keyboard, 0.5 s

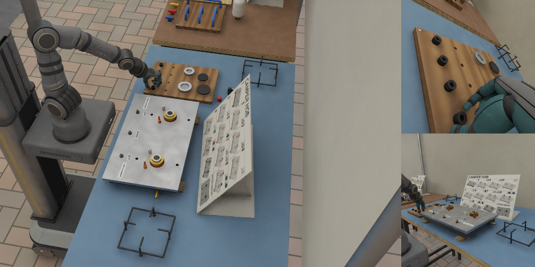R -161 1217 1307, 0 100 0, 90 0 43, 15, tips 13 20 104, 13 59 105, 5 37 63. Base. Camera 1229, 2 76 65, 100 -3 0

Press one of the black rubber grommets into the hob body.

> x5 thumb 1 4 0 index 0 -6 0 middle 1 0 0
